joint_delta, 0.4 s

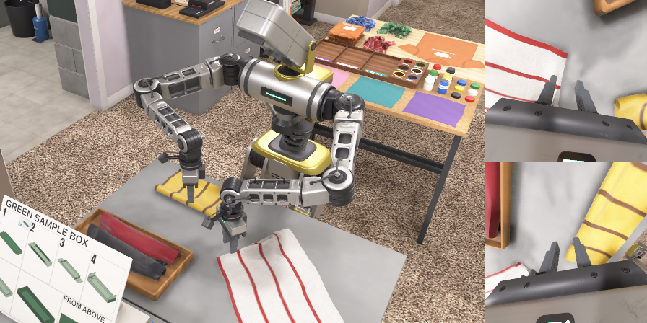R joints 80 35 -90 107 -99 87 -57, 406 -107 916, 0 0 -100, -77 -63 0, 28. L joints 76 26 -95 89 78 -80 38, 453 85 855, 0 0 -100, -47 -88 0, 36. Torso joints 433. Base. Camera 1328 688 1952, -67 -44 -59, -58 81 5

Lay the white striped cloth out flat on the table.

L507531508509509494475514 B500500500
